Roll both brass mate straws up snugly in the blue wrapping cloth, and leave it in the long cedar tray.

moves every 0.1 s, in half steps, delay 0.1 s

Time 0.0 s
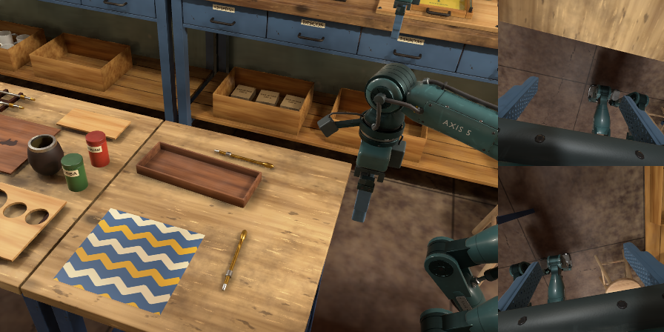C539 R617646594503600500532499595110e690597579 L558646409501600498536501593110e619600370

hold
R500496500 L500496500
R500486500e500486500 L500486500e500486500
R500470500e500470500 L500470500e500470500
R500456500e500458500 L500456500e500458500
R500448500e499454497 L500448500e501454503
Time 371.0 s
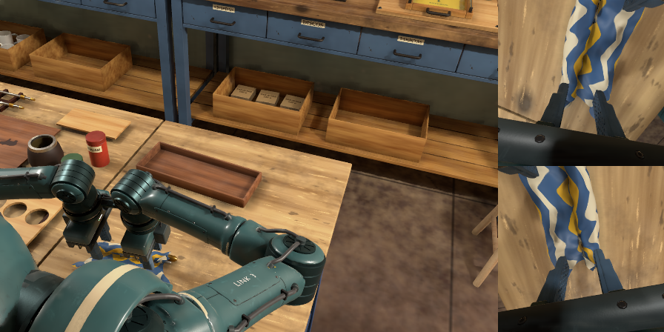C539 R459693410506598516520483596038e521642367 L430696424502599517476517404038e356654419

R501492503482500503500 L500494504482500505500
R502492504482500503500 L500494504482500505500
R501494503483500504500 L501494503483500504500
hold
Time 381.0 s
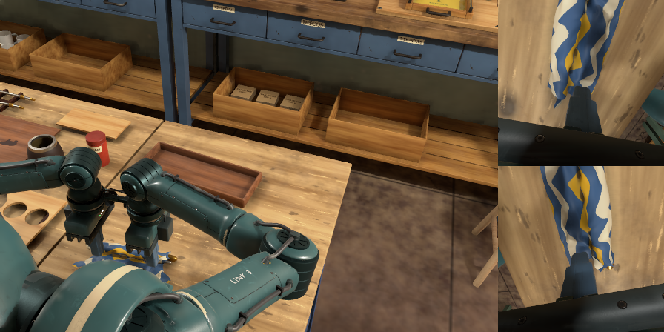C539 R459694409502600497520502598000e519642370 L428698422498600498476497403000e356655419

hold
hold
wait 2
R508500495500500500514 L492500497500500500506
R514500490503500499508 L483500497500500500508
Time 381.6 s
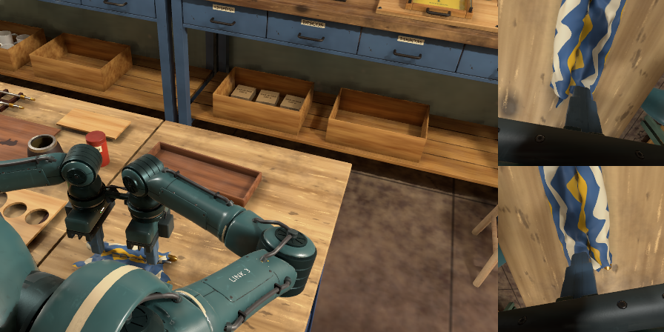C539 R459693409502600495520504598000e518642371 L428697422498600497476496403000e356654419

R516500486 L475502494502500501500
R517502485503500499505 L474502493502500501505
R519504486 L474502493
R517506487502500501506 L474504496503500499505
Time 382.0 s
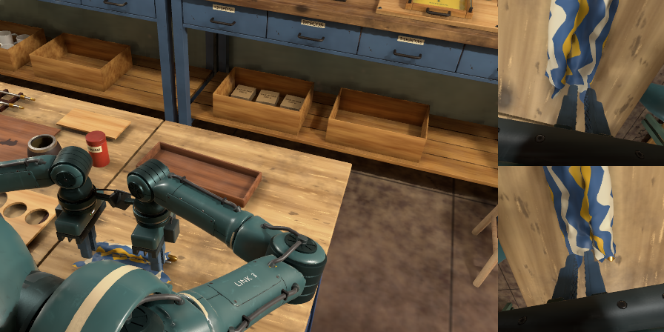C539 R462694406503600497520502598011e521642368 L423698421497600498476497403011e352654418

R515506488503500499500 L477506495
R512506489503500499504 L480508494503500499505
R510508492 L483508497
R509510494503500499504 L485508498503500499504
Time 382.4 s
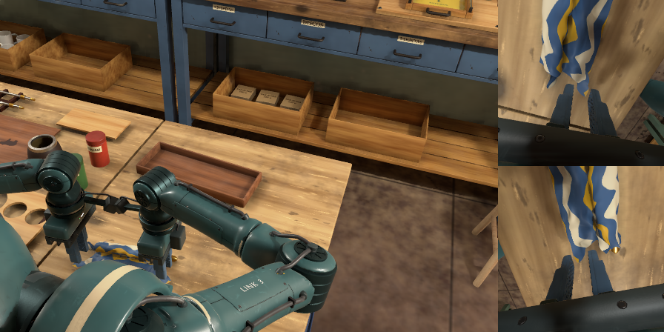C539 R465695404502600499520501598021e524642364 L418699420498600500476499403021e347654417

R506510494 L489510498
R505510496503502499503 L492510497500500500503
R503508499 L496510500500500500500
R501508498 L500508500
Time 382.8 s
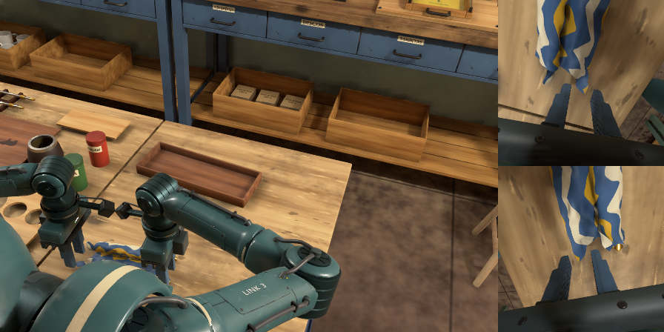C539 R467697403503600501521499598028e526643362 L416701420498600500476500403028e344655416

hold
R500502500
L500500500
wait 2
R500502500 L500502500
R501504498 L500506500503500499500
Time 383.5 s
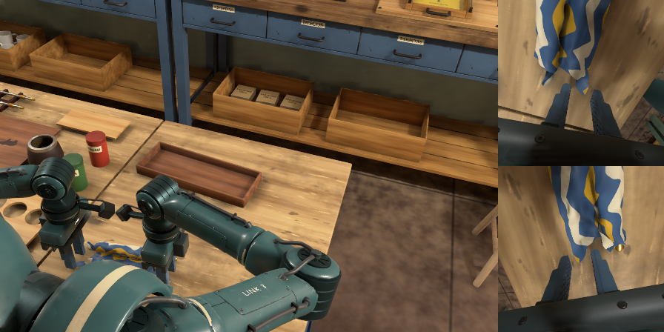C539 R467698403503600501521499598028e526643362 L416702420498600501476500403028e344655416

R501508498500498500500 L499510502
R501508498 L500510500
R501508498 L500508500
R501508498 L500508500
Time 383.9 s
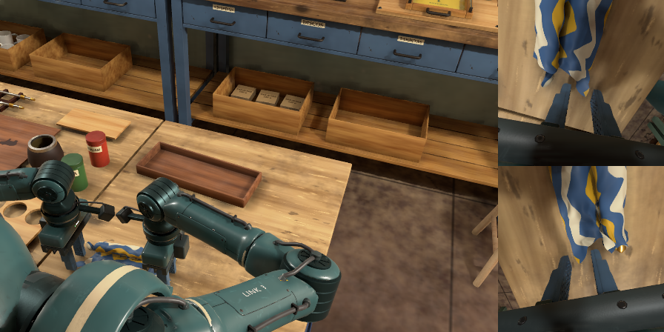C539 R467699403503600501520499598028e526644362 L416703420499600502476502403028e344656415

hold
L500502500
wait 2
R500502500
R500504500 L500502500
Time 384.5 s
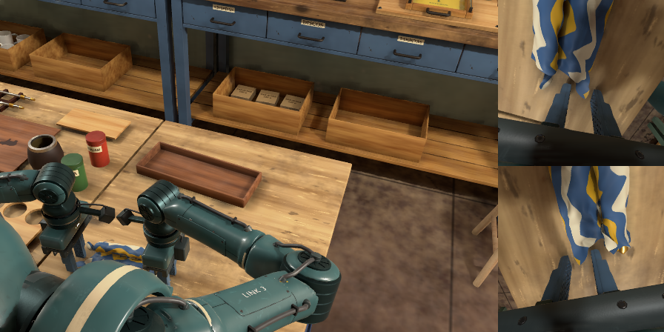C539 R467700402503600501520499598028e526644361 L416704420499600502476501403028e344656415

L500504500
R500504500 L500506500
R500506500 L500504500
R500506500 L500506500
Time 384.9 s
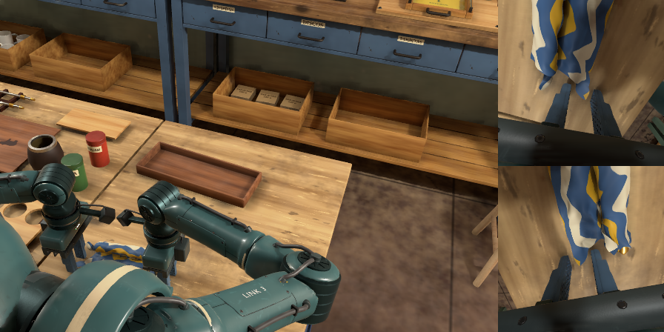C539 R467701402503600501520499598028e526644361 L416705420499600502476501403028e344656415

hold
hold
R500506500500500500503 L500504500500500500497
R500504500
R501504498500500500492 L500504500500500500497
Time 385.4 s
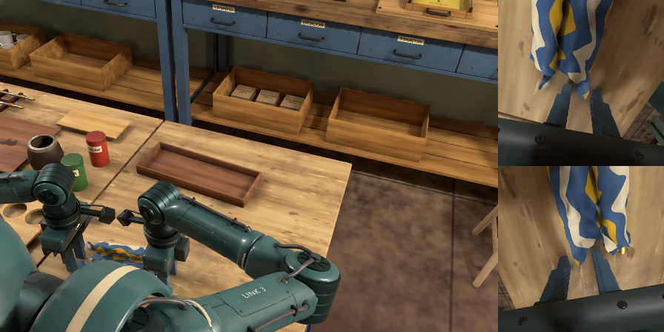C539 R467701403503600501520498598030e526644361 L416705420499600502476501403025e344656415

hold
hold
hold
L500504500502500501497
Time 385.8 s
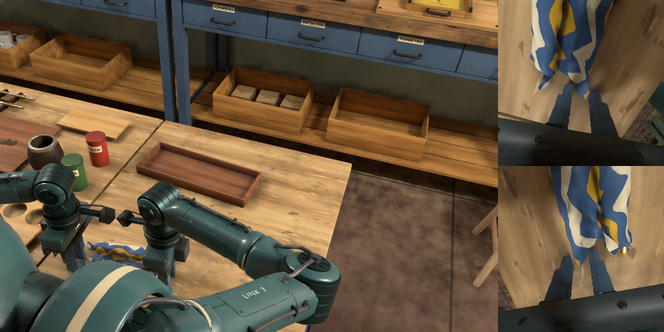C539 R467701402503600501520498598023e526644361 L416705420499600502476501403023e344656415

hold
R500504500500500500495 L500504500500500500497
hold
hold
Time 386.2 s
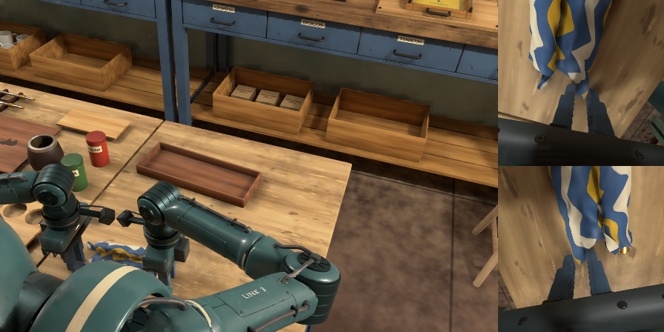C539 R467701402503600501520498598018e526644361 L416705419498600502476501403017e344656415

R502506501
hold
R502504501
R502504501500500500497 L501502503500500500497
L501504503
hold
